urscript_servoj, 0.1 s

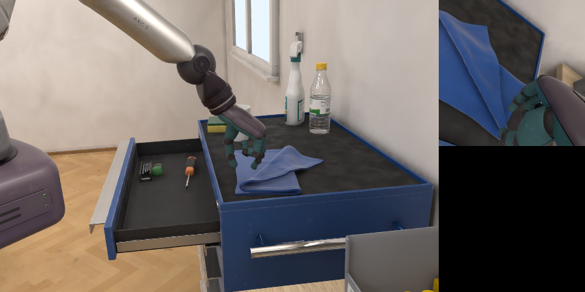R joints -36 59 -48 100 47 19 21, 584 -41 127, -4 12 -99, 63 -76 -11, 15, tips 15 26 124, 15 69 125, 7 43 74, -10 40 65, -21 39 59. Torso joints 880. Camera -91 -523 445, 74 60 -32, 62 -78 -4
servoj([-0.6316, 1.0316, -0.8333, 1.7472, 0.8145, 0.3266, 0.3744])
rq_move(214)
set_thumb([0.015, 0.026, 0.124])
set_index([0.015, 0.069, 0.125])
set_middle([0.007, 0.043, 0.074])
set_ring([-0.010, 0.040, 0.065])
set_little([-0.021, 0.039, 0.059])
set_torso([0.880])

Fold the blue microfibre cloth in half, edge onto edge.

servoj([-0.6413, 1.1586, -0.9477, 1.6004, 0.8855, 0.4166, 0.5639])
rq_move(215)
set_thumb([0.016, 0.025, 0.124])
set_middle([0.006, 0.043, 0.074])
set_little([-0.021, 0.040, 0.058])
set_torso([0.879])
